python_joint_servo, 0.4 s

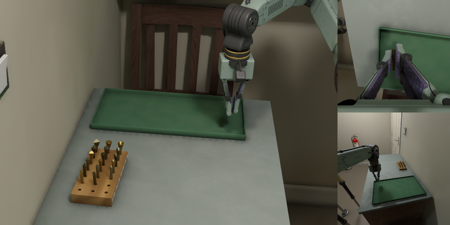R joints 83 108 -76 137 111 -88 140, 530 -61 81, -1 -3 -100, 99 11 -1, 6. Torso joints 602. Base. Camera 635 1270 790, 4 -87 -49, -100 -7 4
arm.servo_j([1.444, 1.881, -1.330, 2.395, 1.945, -1.533, 2.439])
arm.gripper.move(0.006)
torso.move(0.602)
base.move(0.000, 0.000, 0.000)

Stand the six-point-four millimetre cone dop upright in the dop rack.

arm.servo_j([1.401, 1.845, -1.282, 2.372, 1.954, -1.598, 2.166])
arm.gripper.move(0.000)
